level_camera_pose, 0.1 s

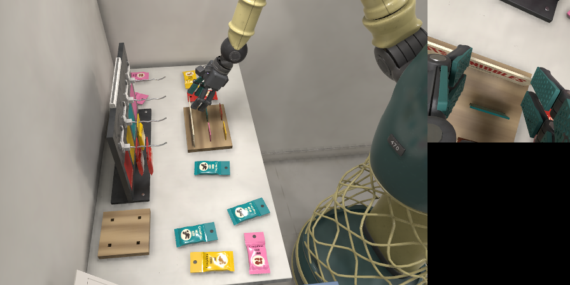R -56 832 937, -54 84 -7, -19 -4 98, 67. Base. Camera 951, 0 75 66, 100 0 0
R486708484446584493481496598067 B500500500

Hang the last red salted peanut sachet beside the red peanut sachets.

R490713499468595497482497598067
